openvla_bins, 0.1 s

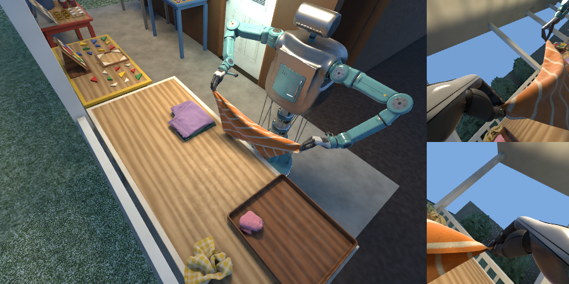R 2 -333 1385, -38 92 13, -32 0 -95, 0, tips 15 49 123, 23 52 126, 5 44 122. L 481 36 1207, -74 50 45, 66 40 64, 0, tips 12 -38 125, 21 -48 125, 9 -50 127. Base. Camera 1970, 4 -64 -77

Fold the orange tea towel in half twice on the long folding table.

128 128 128 128 128 128 0 128 128 128 128 128 128 128 128 128 128 129 128 128 128 128 1 128 128 128 128 128 128 128 128 128 128 128 128
